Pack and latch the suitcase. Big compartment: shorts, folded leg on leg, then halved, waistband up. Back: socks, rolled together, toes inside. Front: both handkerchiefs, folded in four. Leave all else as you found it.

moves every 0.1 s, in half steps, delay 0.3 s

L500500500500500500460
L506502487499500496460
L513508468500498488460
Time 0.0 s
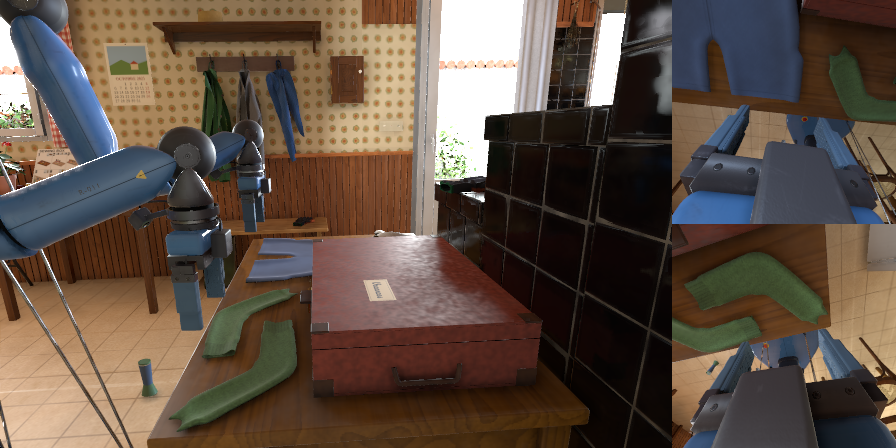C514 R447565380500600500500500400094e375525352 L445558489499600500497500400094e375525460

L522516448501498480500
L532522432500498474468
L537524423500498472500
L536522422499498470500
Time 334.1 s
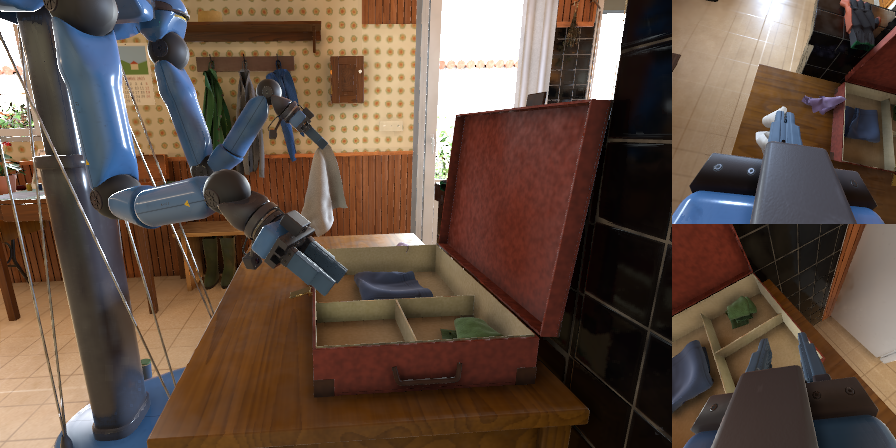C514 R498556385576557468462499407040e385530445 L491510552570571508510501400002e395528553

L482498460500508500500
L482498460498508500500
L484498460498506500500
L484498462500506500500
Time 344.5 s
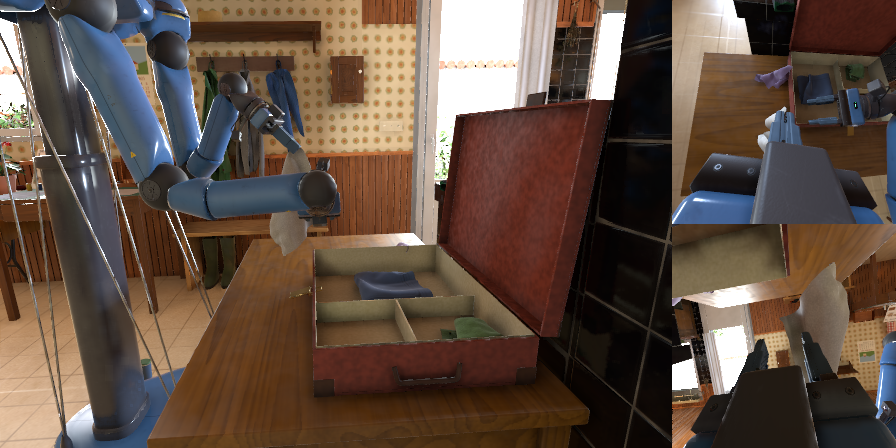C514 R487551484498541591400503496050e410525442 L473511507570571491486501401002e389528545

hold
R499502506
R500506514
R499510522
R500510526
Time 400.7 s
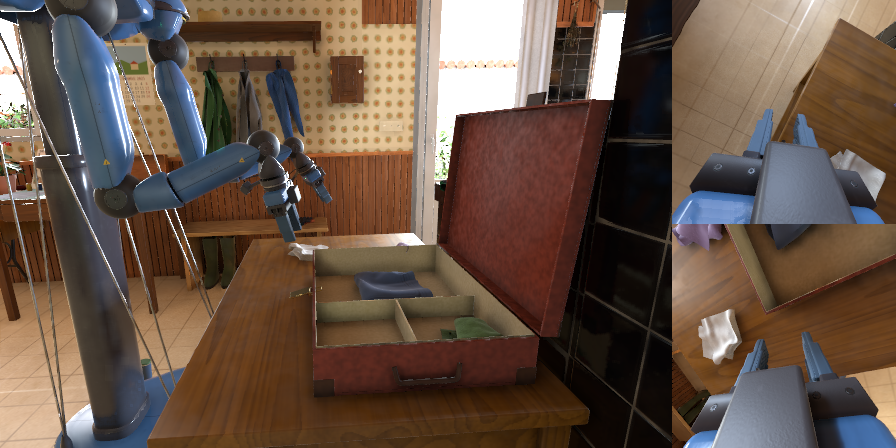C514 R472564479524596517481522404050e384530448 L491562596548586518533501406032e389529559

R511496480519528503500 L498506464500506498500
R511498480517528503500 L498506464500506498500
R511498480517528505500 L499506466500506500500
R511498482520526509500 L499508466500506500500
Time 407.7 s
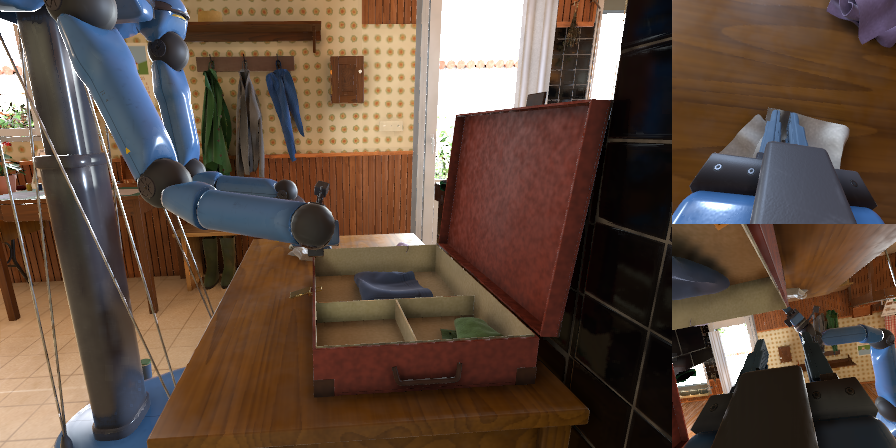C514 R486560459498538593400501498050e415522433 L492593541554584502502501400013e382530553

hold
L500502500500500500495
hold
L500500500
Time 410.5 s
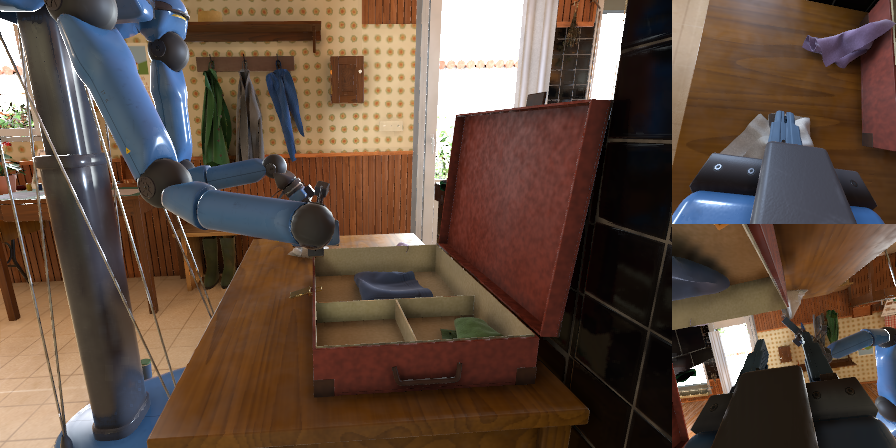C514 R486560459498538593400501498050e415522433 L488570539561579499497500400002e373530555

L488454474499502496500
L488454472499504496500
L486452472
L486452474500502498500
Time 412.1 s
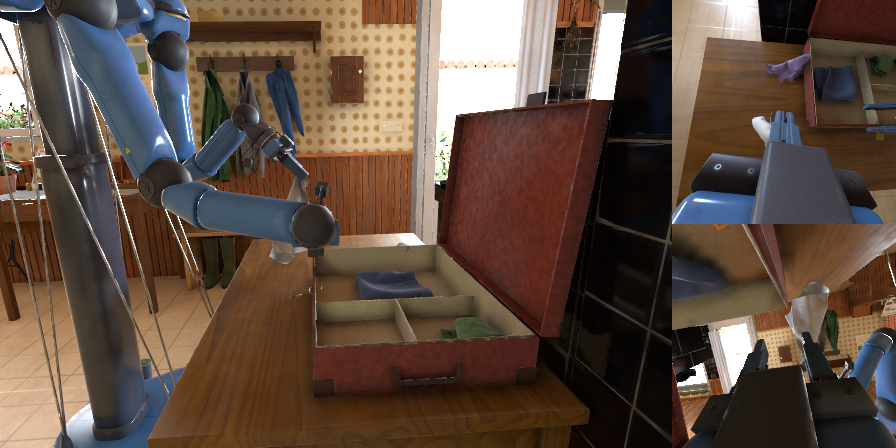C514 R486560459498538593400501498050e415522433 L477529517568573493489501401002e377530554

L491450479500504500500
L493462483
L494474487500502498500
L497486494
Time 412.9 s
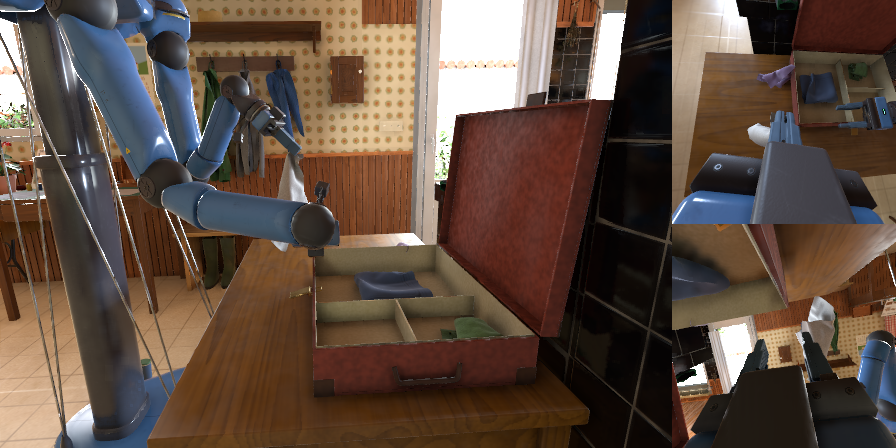C514 R486560459498538593400501498050e415522433 L473512510570571491485501401002e387529547

hold
hold
hold
hold
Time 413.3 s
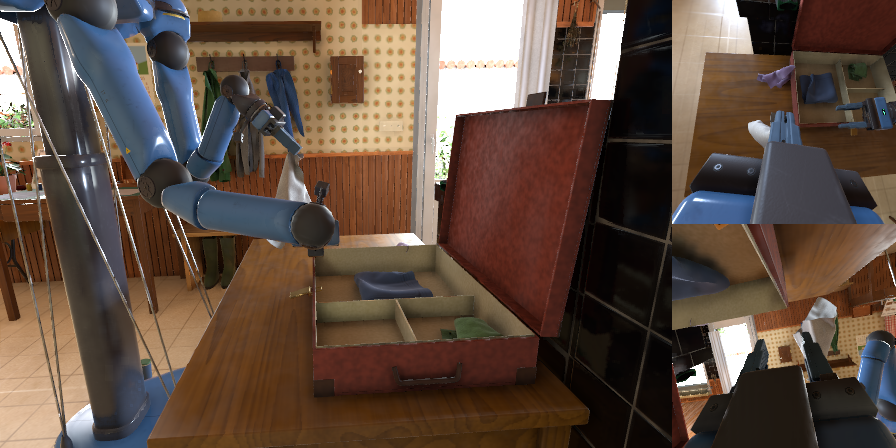C514 R486560459498538593400501498050e415522433 L474512510570571491485501401002e387529547

hold
hold
hold
hold
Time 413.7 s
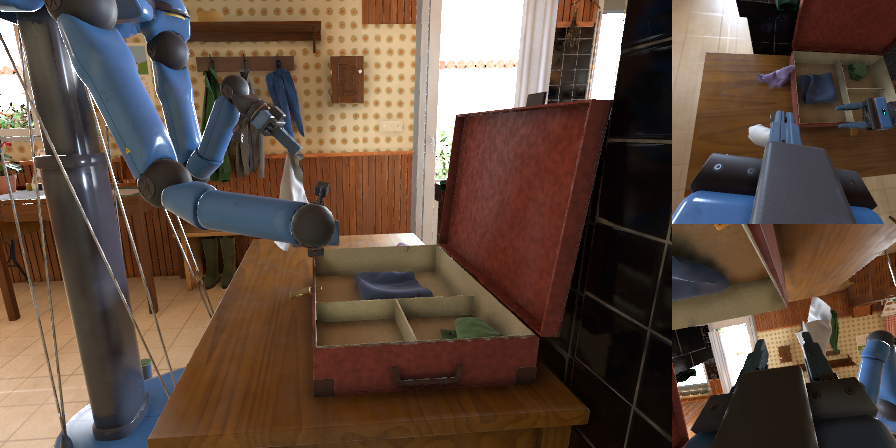C514 R486560459498538593400501498050e415522433 L474512510570571491485501401002e387529547

hold
hold
hold
hold
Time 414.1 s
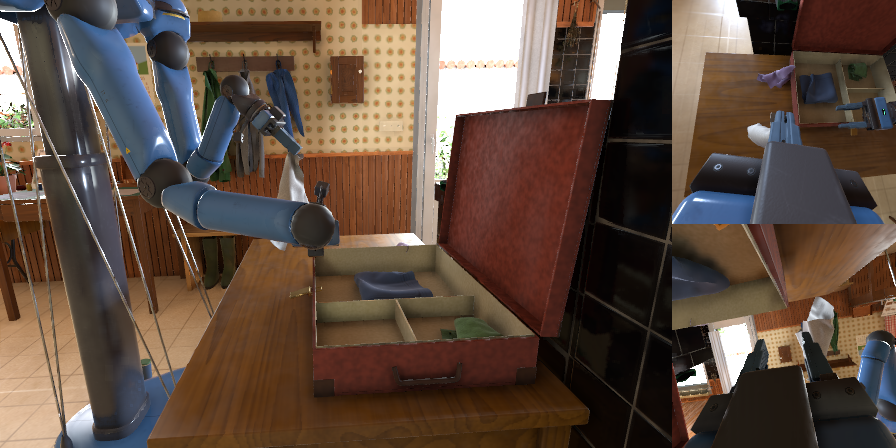C514 R486560459498538593400501498050e415522433 L474512510570571491485501401002e387529547

hold
hold
hold
hold
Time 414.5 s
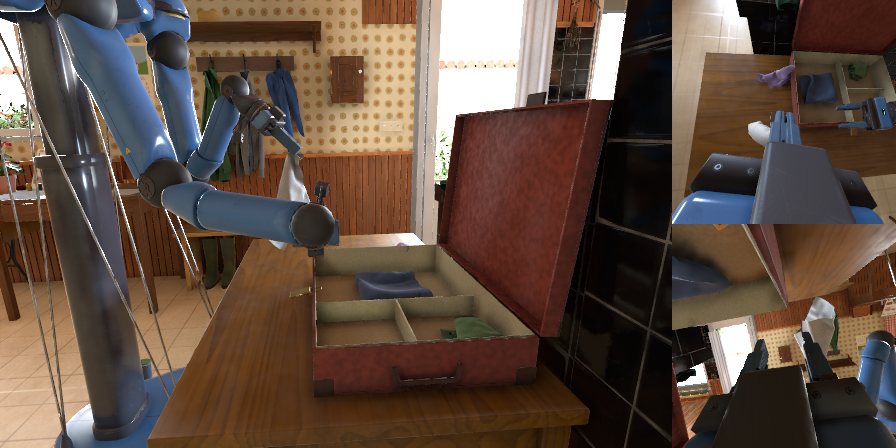C514 R486560459498538593400501498050e415522433 L474512510570571491485501401002e387529547

hold
hold
hold
hold
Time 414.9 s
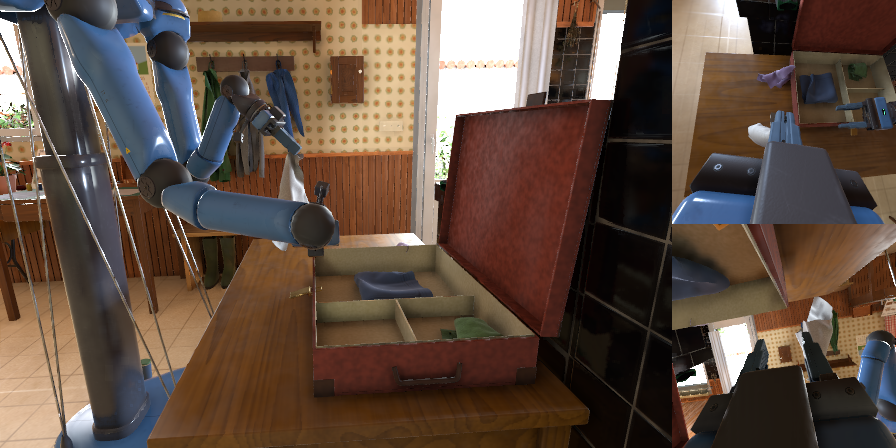C514 R486560459498538593400501498050e415522433 L474512510570571491485501401002e387529547

hold
hold
hold
hold
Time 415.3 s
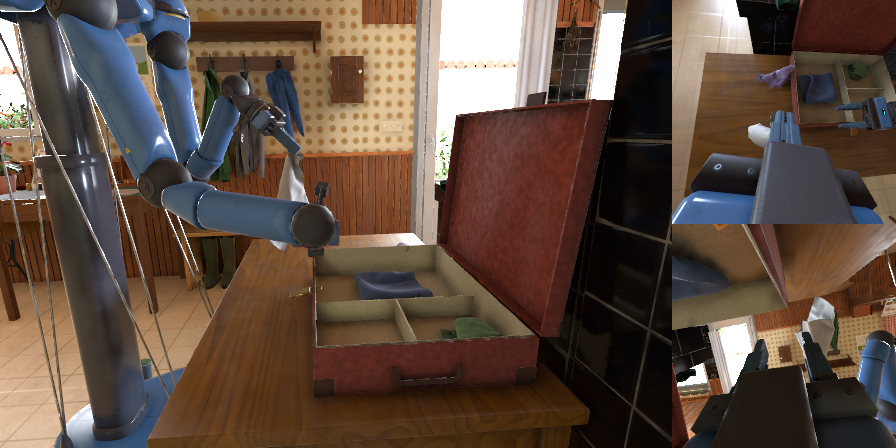C514 R486560459498538593400501498050e415522433 L474512510570571491485501401002e387529547

hold
hold
hold
hold
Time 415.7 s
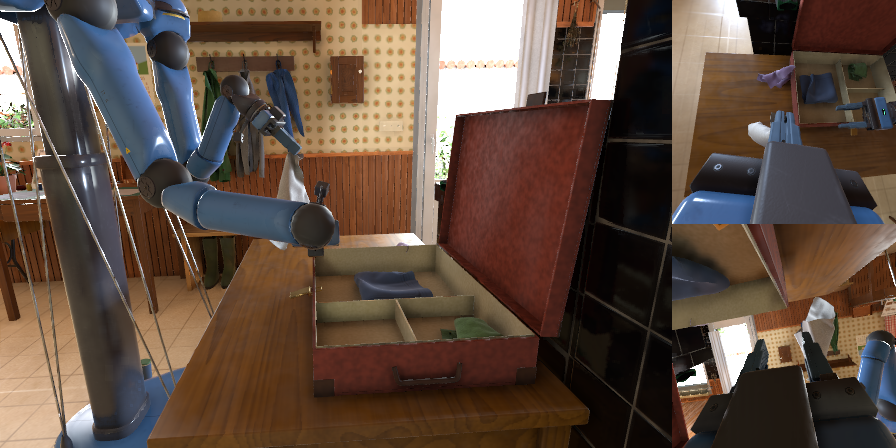C514 R486560459498538593400501498050e415522433 L474512510570571491485501401002e387529547

hold
hold
hold
hold
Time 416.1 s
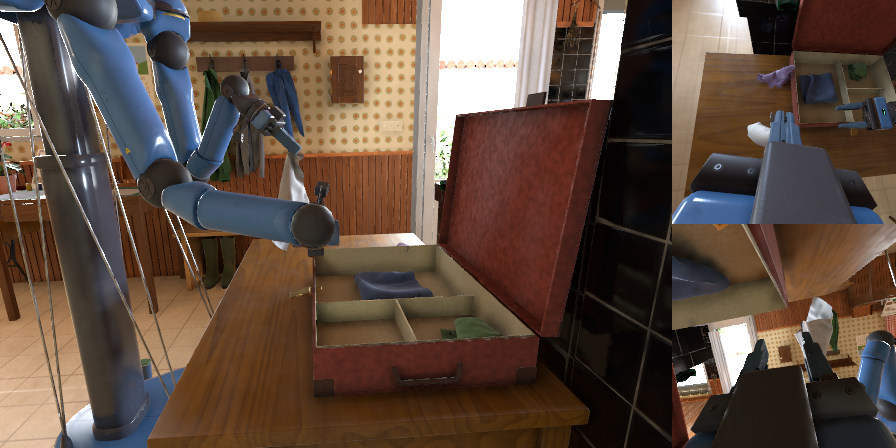C514 R486560459498538593400501498050e415522433 L474512510570571491485501401002e387529547

hold
hold
hold
hold
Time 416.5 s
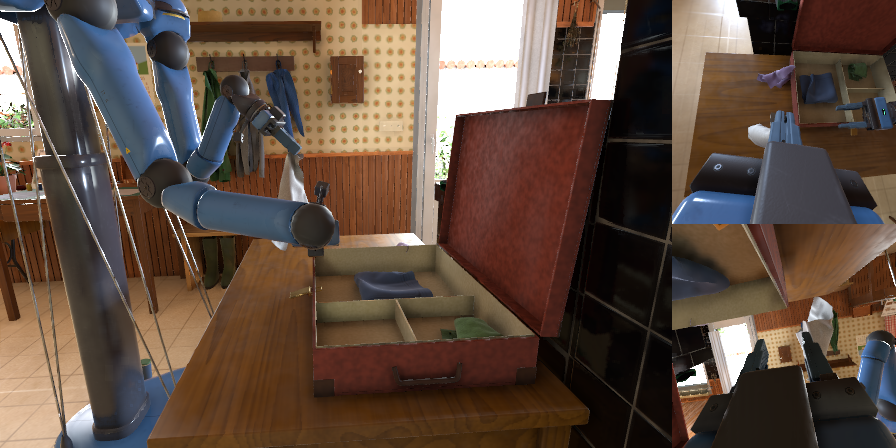C514 R486560459498538593400501498050e415522433 L474512510570571491485501401002e387529547

hold
hold
hold
hold
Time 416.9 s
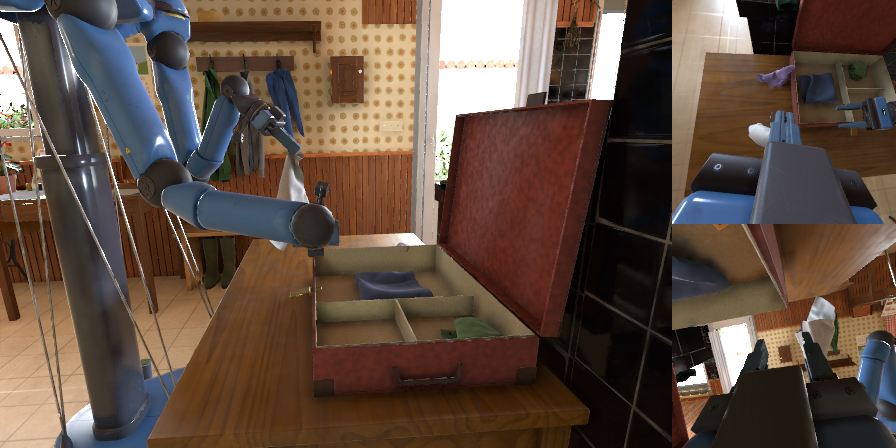C514 R486560459498538593400501498050e415522433 L474512510570571491485501401002e387529547

hold
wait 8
R497498505 L502498500498506500500
R495498509502498500500 L504498499498512500500
R496498513502496500500 L504496501500516498500
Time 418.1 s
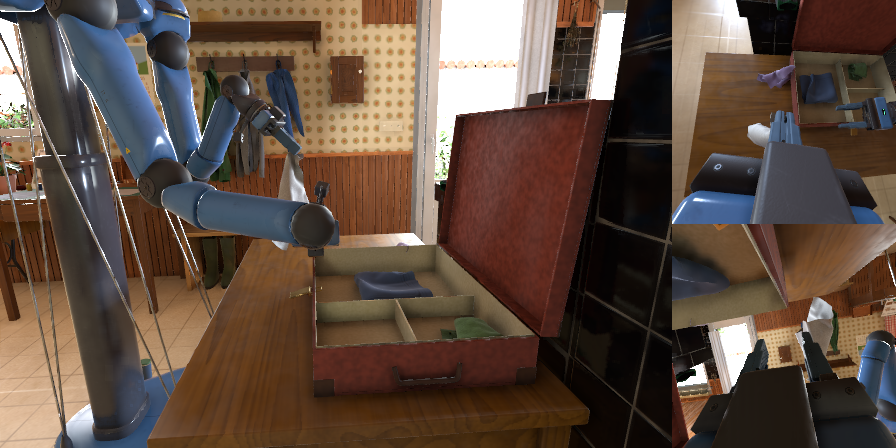C514 R486560459498538593400501498050e415522433 L474512510570571491485501401002e387529547

R496496515500496500500 L504496501500520498500
R495496517500496500500 L506496499498522498500
R495496517502496500500 L506496499498522498500
R496496515502496500500 L506498499498522498500
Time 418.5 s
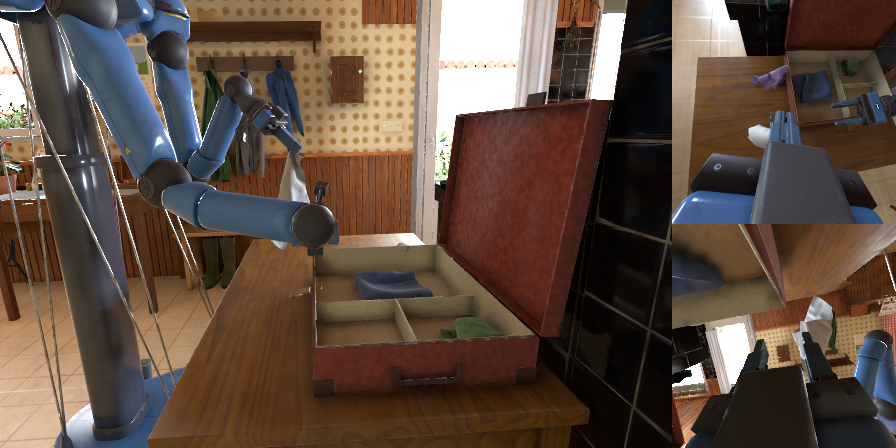C514 R485560461497537593400501496050e415522434 L474511510569570483476501403002e387529548

R494496515502496500500 L506498499498522498500
R494496515502494500500 L506496501498522498500
R494496515 L506496501498520498500
R496496515500496502500 L506496499498520498500
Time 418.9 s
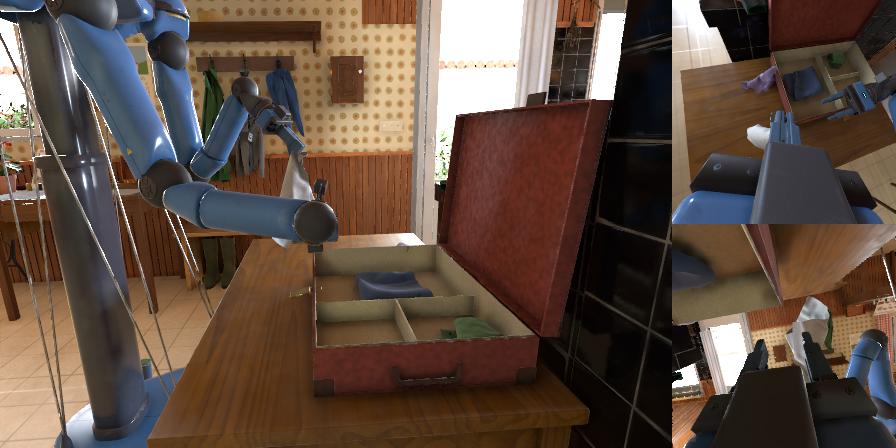C514 R484559464494536593400501493050e415523435 L476511509566569471460500408002e387529549

R494496515500496502500 L504496499500522498500
R494496515502496500500 L504496499500522498500
R495496517502496500500 L506496499498522498500
R495496517502496500500 L506496501498522498500
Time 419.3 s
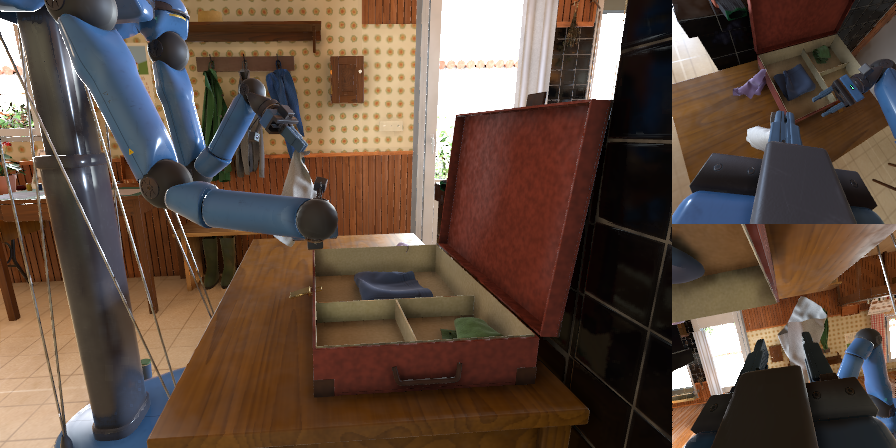C514 R483558467490536593401501489050e414523436 L477510510561568460446499416002e389529550

R494498515502496500500 L504496501498522498500
R494498515502496500500 L504496501498522498500
R492496515500496500500 L504496499500520498500
R494496515500496500500 L504496499500520498500
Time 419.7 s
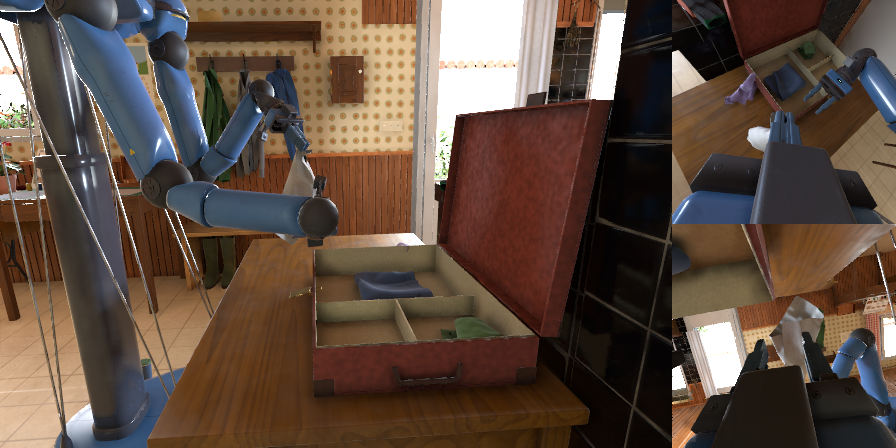C514 R482557471488534593401501486050e414523437 L478509510554567449432499427002e392528551

R494496515502496502500 L504496501498522498500
R494496515502494502500 L504496501498522498500
R494496515 L504496501498522498500
R496496515502496500500 L504496501498522498500
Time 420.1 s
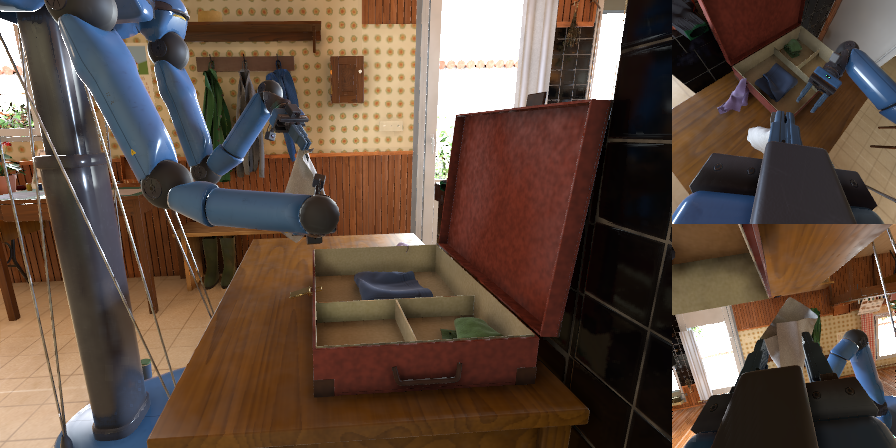C514 R480557474485534593401501483050e414523438 L479508510546565440421499438002e396528552

R494496515502496500500 L504496501500522498500
R494496515502496500500 L504496501500522498500
R495496517502496500500 L502496502498522498500
R495496517502496500500 L502494502498520498500
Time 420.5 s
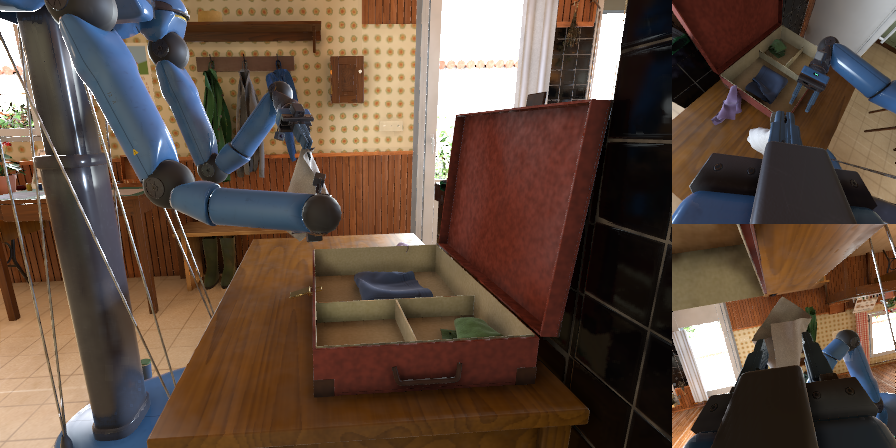C514 R479556478481532593402501480050e414523439 L480508510536564432412500453002e401526553

R494496515500496500500 L504496501500520498500
R496498511500496500500 L504498501500516498500
R497498507 L502498500498512500500
L500498500
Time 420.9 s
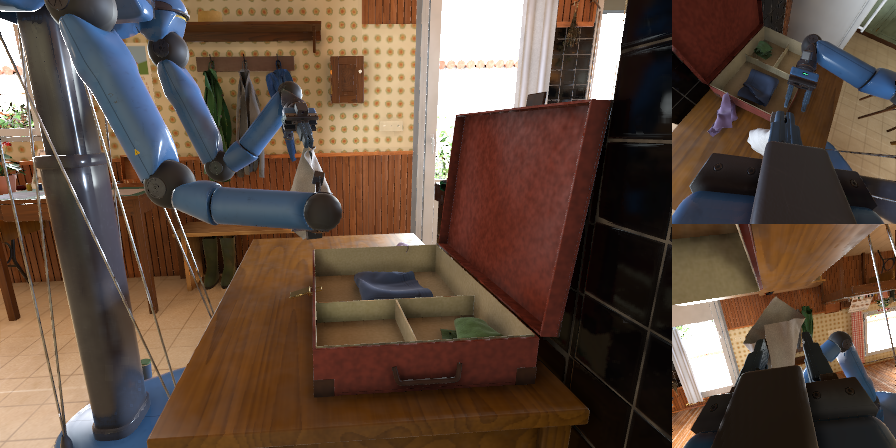C514 R478555481478531592403501477050e414523441 L481507511526563426405501467002e406525554

hold
hold
hold
hold
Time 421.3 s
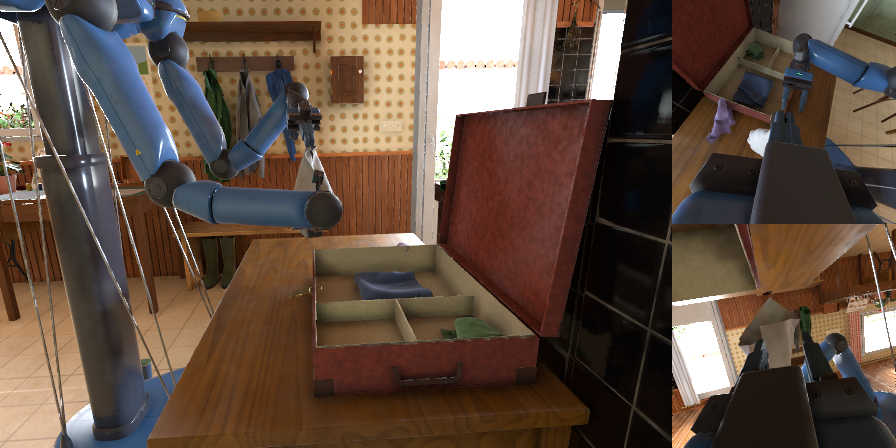C514 R478555483477531592403501475050e414523441 L482506511520562424403501475002e410523555

hold
hold
hold
hold
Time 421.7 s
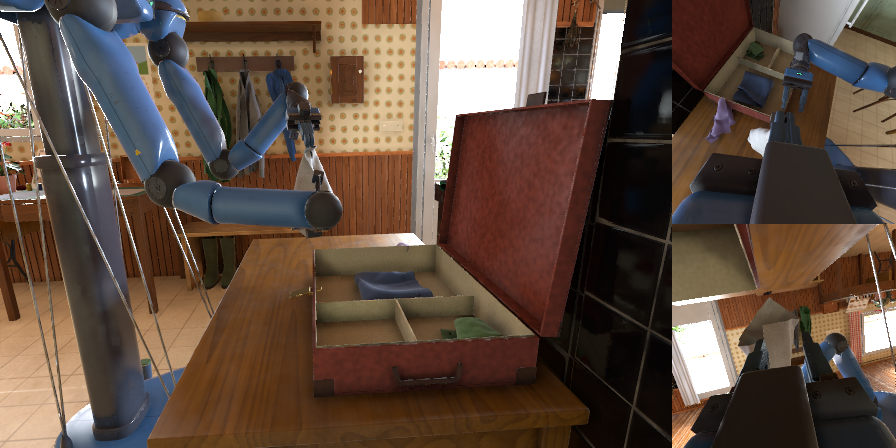C514 R478555482477531592403501475050e414523441 L482506511520562424403501474002e410523555

hold
hold
hold
hold
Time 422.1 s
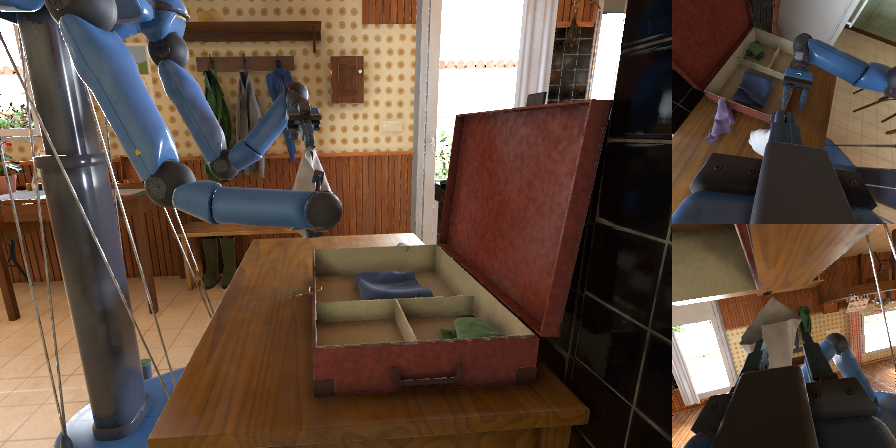C514 R478555482477531592403501475050e414523441 L482506511520562424403501474002e410523555

hold
hold
hold
hold
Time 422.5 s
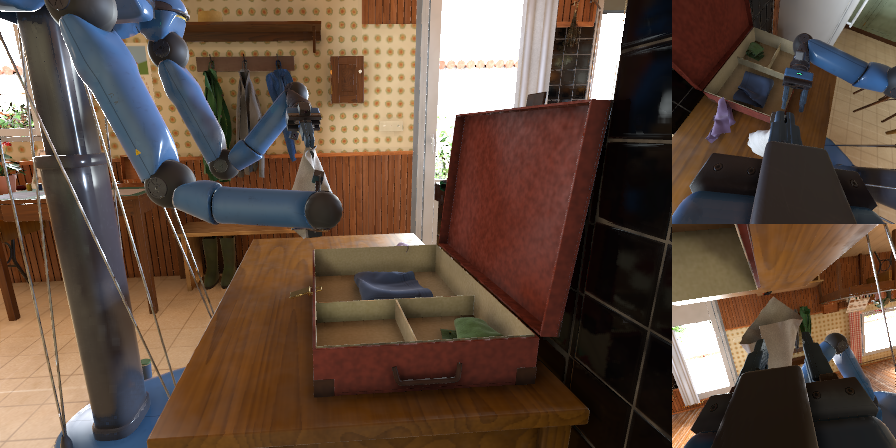C514 R478555482477531592403501475050e414523441 L482506511520562424403501474002e410523555

hold
hold
R498500500493502497482 L501506504
R500502498487506492500 L501514508500498500500
R499504494480510489500 L500520512500494500500
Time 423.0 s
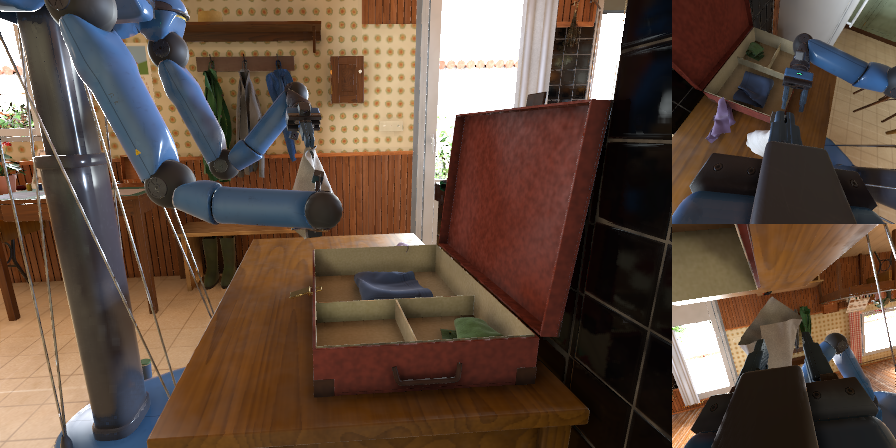C514 R478555482477531592403501475050e414523441 L482506511520562424403501474002e410523555

R497506492476512488500 L500522516502494498500
R499506492476512486500 L500524516502494498500
R499504494476514486500 L502526516500492500500
R499504492474514486500 L502526516500492500500
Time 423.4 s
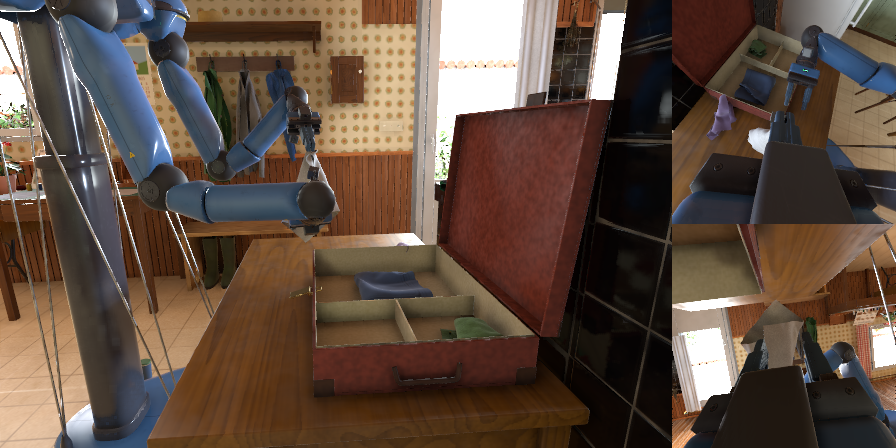C514 R478556482485543589402505480045e410525442 L482510513523562425404501472002e407524555

R501506492474512486500 L503526518500494500500
R501504492476508486500 L503526518500494500500
R499504494475502484500 L503526520500492500500
R498504498477494483500 L504524526502490502500
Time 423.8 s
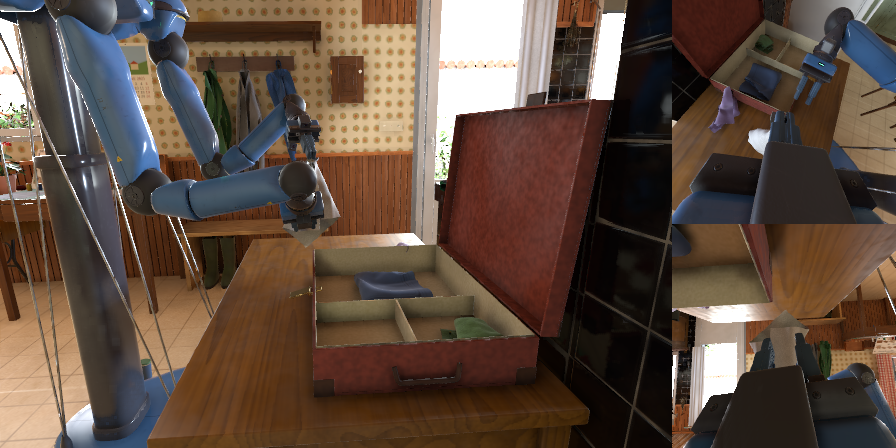C514 R477557480499561579402513489032e401528444 L482516516527562426406501467002e402526556

R496504501479488483500 L503524530502488502500
R496504501479484483500 L503526532502488500500
R498504500479482483500 L503526532502488500500
R498502500479482483500 L505524532500488500500
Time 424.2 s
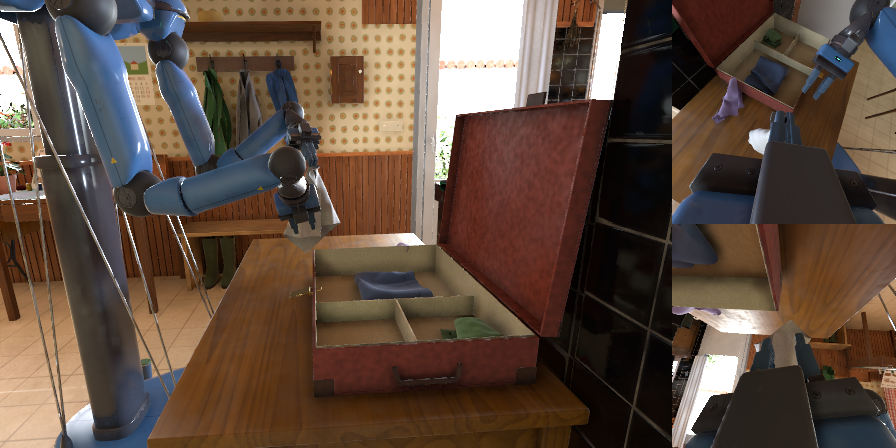C514 R477558479507574567404523485032e396529445 L483521521531563428408501461002e398527556

R498502500479484483500 L505524532500488502500
R498502500479484483500 L503524532502488502500
R498502498479482483500 L503524534502486500500
R498502498477482483500 L503526534502486500500
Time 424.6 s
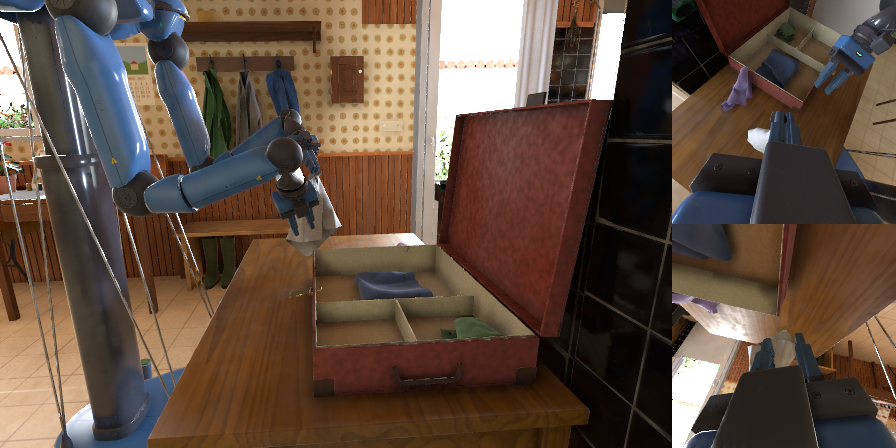C514 R477559479510582556411532468032e394529446 L484527529537563432412501453002e393528557

R498502500477484483500 L503526532502488500500
R498502500479484483500 L505524532502488500500
R500502502479482483500 L505524532502488502500
R499504506479482485500 L505528532502484502500
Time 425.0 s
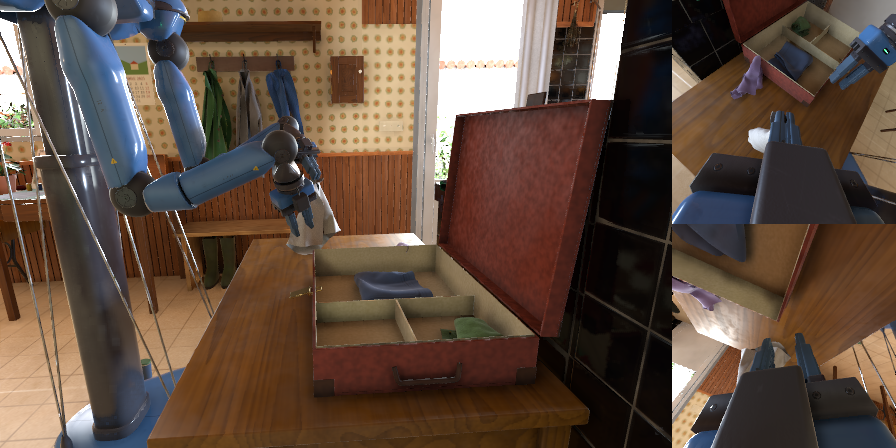C514 R477560478515589543421537451032e392529447 L485533536543564437417501444002e389529557

R498506510479480485500 L505532536503480504500
R498506516480478487500 L506536538503478504500
R499506522480478491500 L508540539503478504500
R498506525478478491500 L508542541505476503500
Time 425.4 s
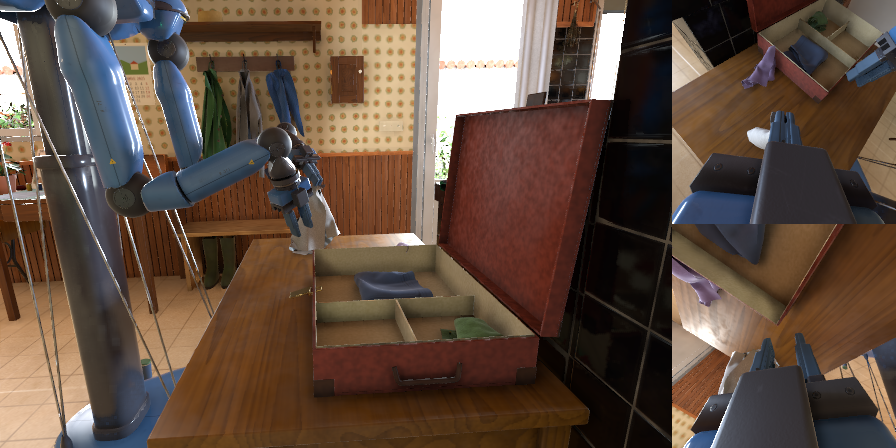C514 R477561479521593531433537435032e390529448 L486539543549565443424501436002e386529557

R498508525478478491500 L508540539505474505500
R498508525480478491500 L508540537505474505500
R498506525480476491500 L506540540505476503500
R498506525480476491500 L506542540505476503500
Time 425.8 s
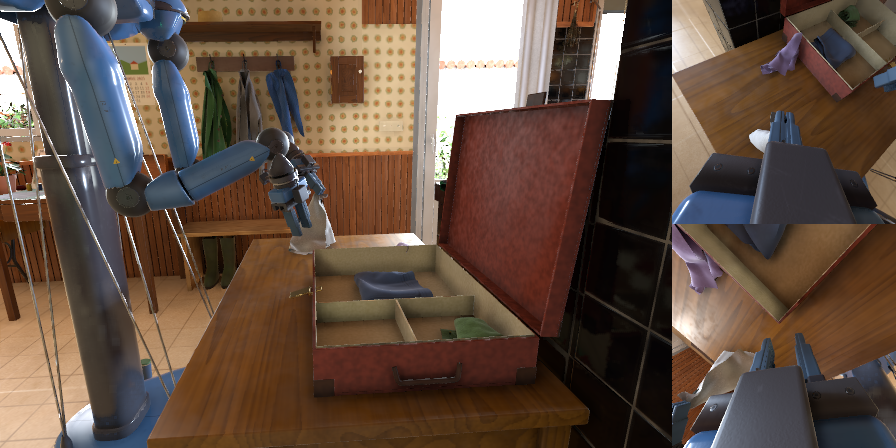C514 R476562484524595520449530419032e390529449 L487548552556568453436500423002e382530556

R500506526480478489500 L506544540503474506500
R503510534482478487500 L506546540503472508500
R506512542483478484500 L508550539504472510500
R507514545483478482500 L508552539504470510500
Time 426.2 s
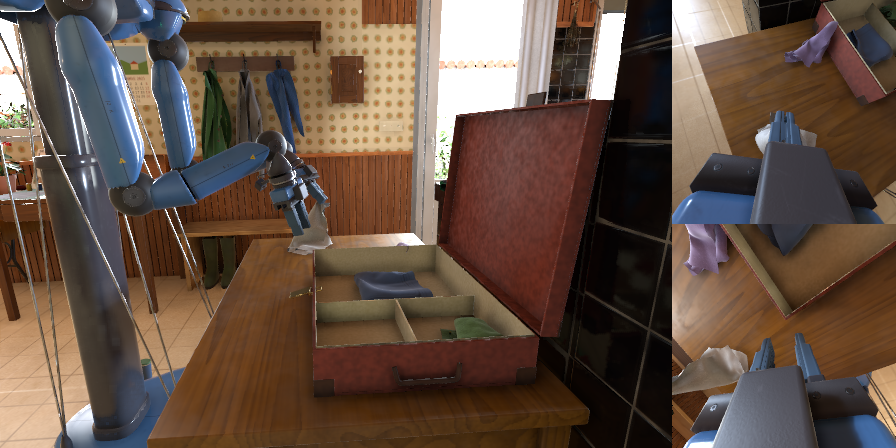C514 R476564489529595510466520408032e390529451 L489557560561572466451501413002e379530555

R507514547483478482500 L506552540505470509500
R509514547485478482500 L506554540504470510500
R509514543485480484500 L508552537504472510500
R505510534488484488500 L505540532503478508500
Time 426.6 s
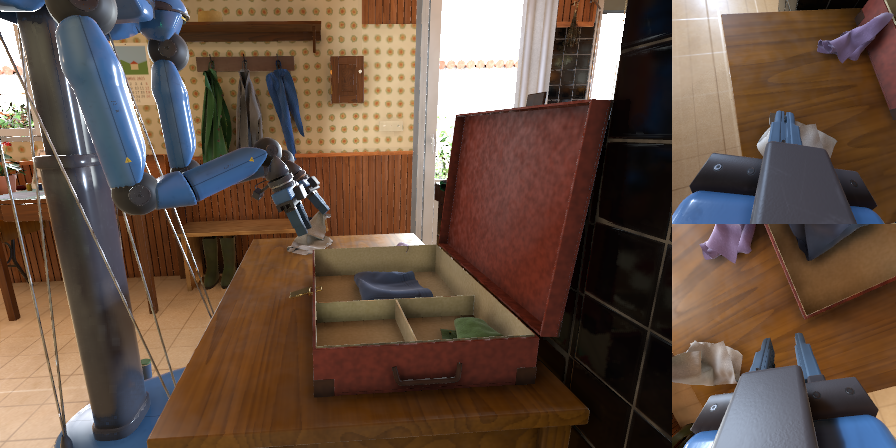C514 R477567498539592502484509402032e390529453 L491568569562576482472500404002e378530555

R504506524493488491500 L503528522503484506500
R502502512497494494500 L502514510501490504500
R501500504
R500500500
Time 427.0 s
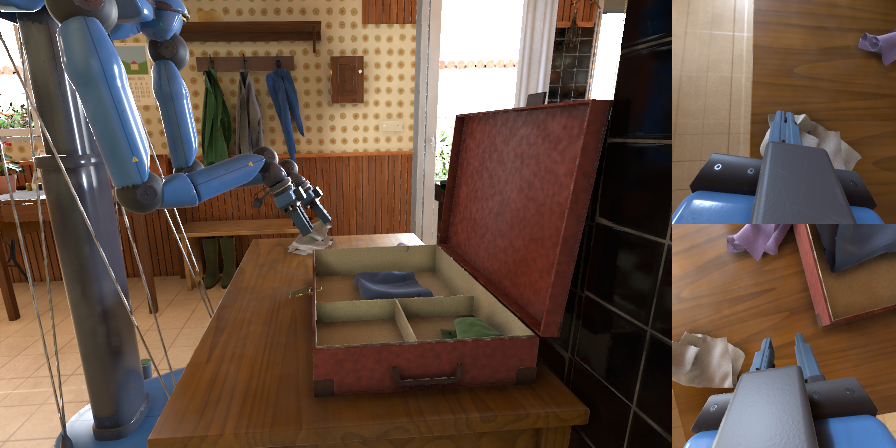C514 R479569507549587499498500400032e391529455 L492579576559581494490501401002e381530556

hold
hold
R502506514 L499500506
R503510530 L500500510
R505514544 L500500516500498500500
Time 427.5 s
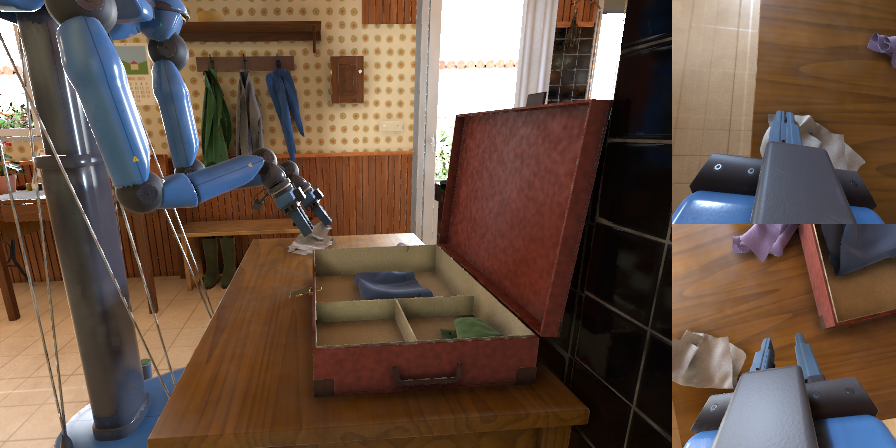C514 R479570508550586500500500400032e391529456 L492580577558581496493501400002e381530556

R504518552 L501502520
R505520556 L501502520500498500500
R505520556 L499502520500496500500
R504520554 L499500520
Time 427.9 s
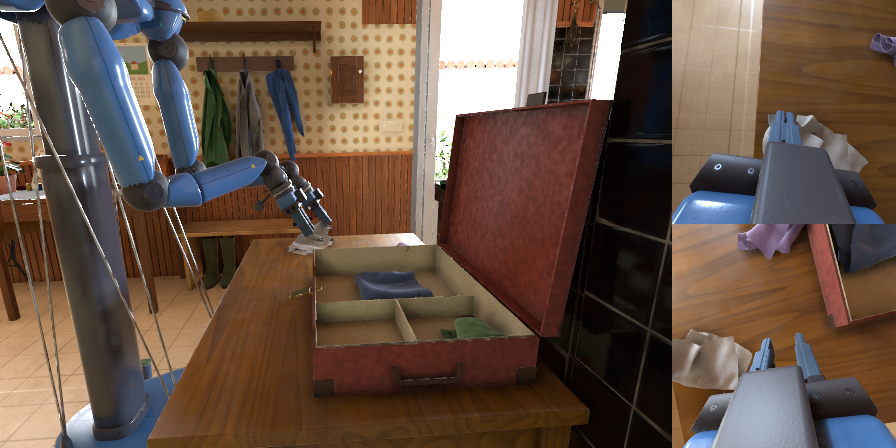C514 R480572514550586500500500400032e394528459 L492580579558581497493501400002e382530556

R505520556 L499500520
R505520556 L501502520500498500500
R505520556 L501502520500496500500
R505520556 L501500520
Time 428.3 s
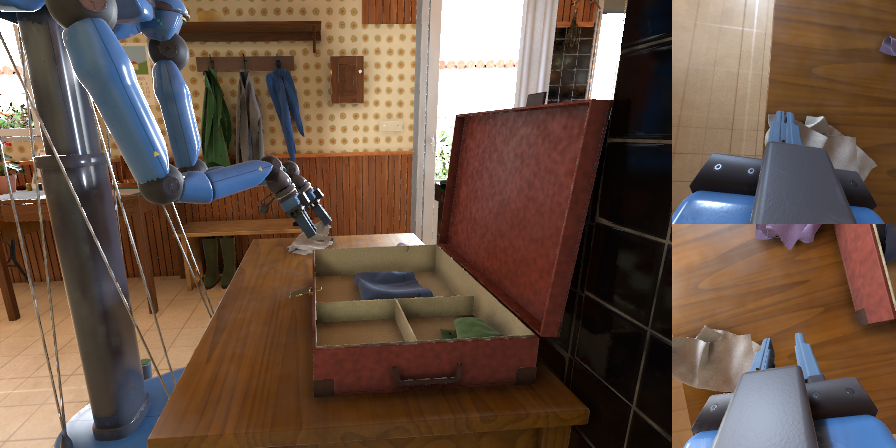C514 R481576526550586499500499400032e399526467 L492580584558581498495501400002e383529557

R504518554 L501500518500498500500
R502512542 L500502514
R500508528 L500502510
R500504512
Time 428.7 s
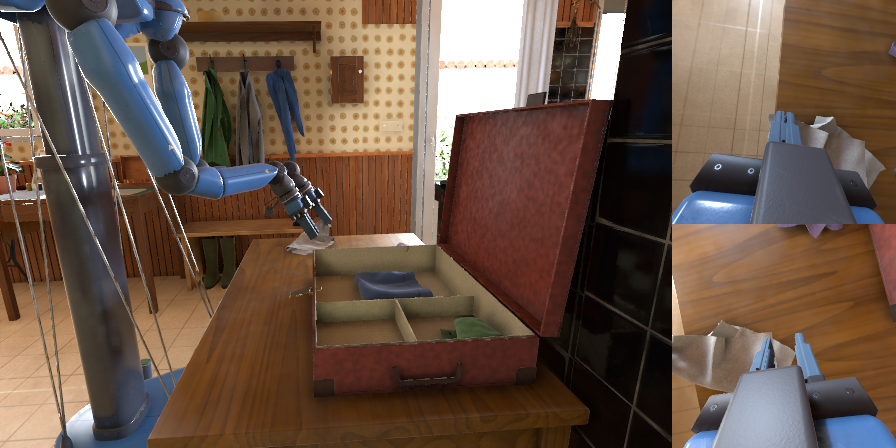C514 R482581538550586499500499400032e404522476 L492581588558581499497501400002e384529558

R501500504
hold
hold
R501508504500500500503
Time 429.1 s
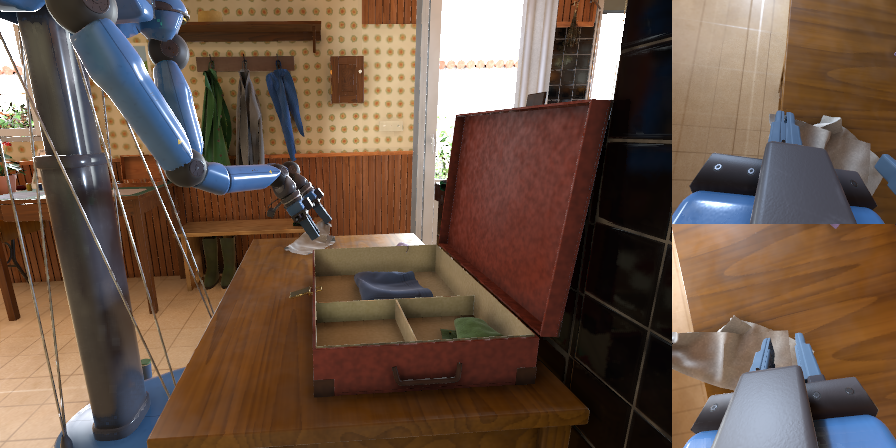C514 R482583545550586499500499400032e407519482 L492581591558581499497500400002e385529558

R503516508
R506522511
R506526513
R504528514500500500495
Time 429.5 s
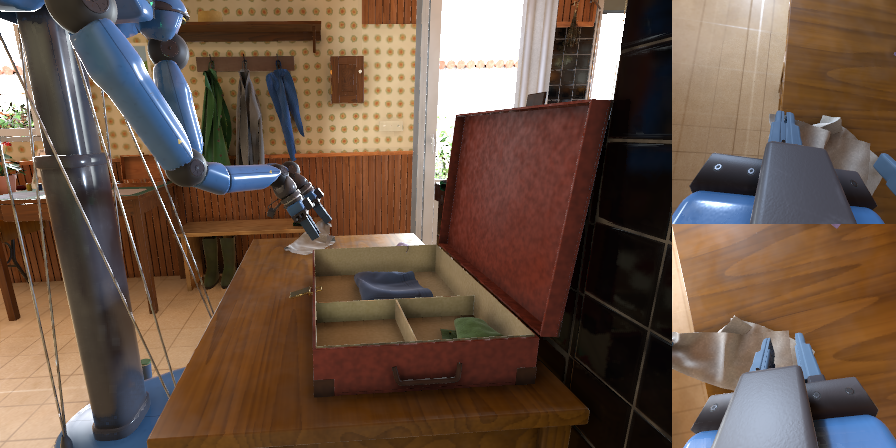C514 R482584546550586500500500400032e407518483 L492581590558581499497501400002e385529558

R504528512
R504522510
R503514508500500500505
R501506504
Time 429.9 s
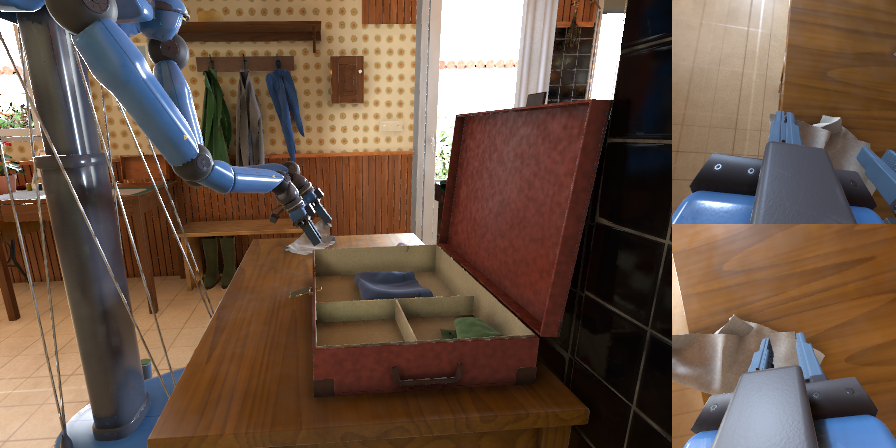C514 R484590548550586499500499400035e410515487 L492581590558581499497501400002e385529558

hold
hold
hold
hold
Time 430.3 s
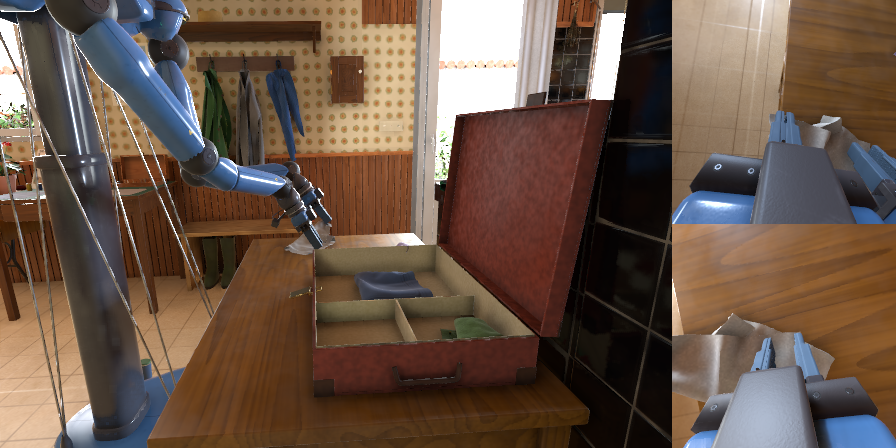C514 R484593550550586499500499400030e412512491 L492581590558581499497501400002e385529558

hold
R500502500
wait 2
R500500500
R498502500
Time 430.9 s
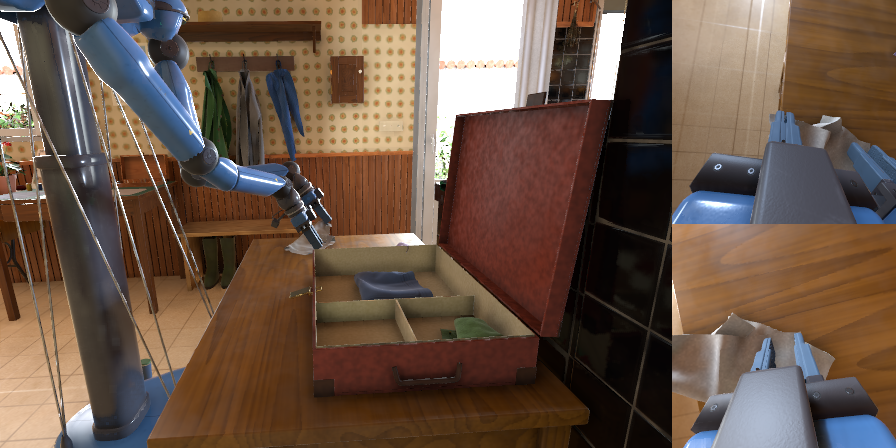C514 R484594550550586499500499400030e412512491 L492581590558581499497501400002e385529558

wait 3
R500502500500500500490
R500502500500500500490
R500500498500500500490
hold
hold
R500500500500500500490
R500502500500500500490
